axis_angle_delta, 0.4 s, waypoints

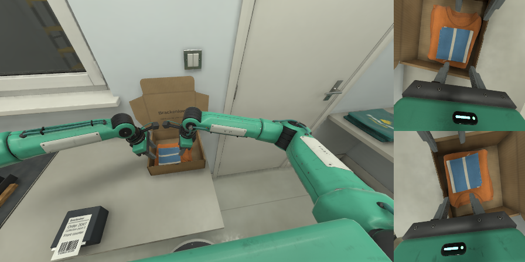R 557 6 143, 14 28 -95, 99 -3 14, 50. L 558 137 141, 14 -28 -95, -99 -5 -14, 50. Base. Camera 138 -11 647, 72 -11 -69, -15 -99 0

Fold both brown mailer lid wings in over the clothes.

right position: 6.0 -10.4 10.4; rotation: 0.89 -0.29 0.36 4.8
left position: 5.7 6.4 10.5; rotation: -0.88 -0.23 -0.42 5.1
